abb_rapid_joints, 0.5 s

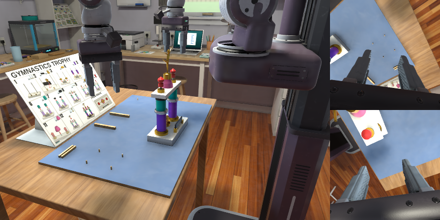R joints -11 -1 33 120 1 28 114, 324 -136 310, 0 1 -100, 97 -25 -1, 64. L joints 18 15 31 106 0 28 -63, 381 292 275, 0 0 -100, 71 70 0, 53. Torso joints 807. Base. Camera 41 790 471, 30 -86 -40, -94 -33 0
T_ROB_R: MoveAbsJ [-10.6,-1.2,32.7,120.2,1.4,28.2,113.8], vmax, fine, tool0;
T_ROB_R: g_MoveTo 64.3;
T_ROB_L: MoveAbsJ [17.8,14.5,30.7,106.4,0.0,28.4,-63.1], vmax, fine, tool0;
T_ROB_L: g_MoveTo 52.7;
Set_torso [806.6];
Set_base [0.0,0.0,0.0];

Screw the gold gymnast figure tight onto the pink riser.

T_ROB_R: MoveAbsJ [8.4,1.8,31.2,116.1,0.1,30.9,96.0], vmax, fine, tool0;
T_ROB_L: MoveAbsJ [17.8,14.5,30.7,106.4,-0.1,28.4,-63.0], vmax, fine, tool0;
Set_base [0.0,-0.1,0.0];
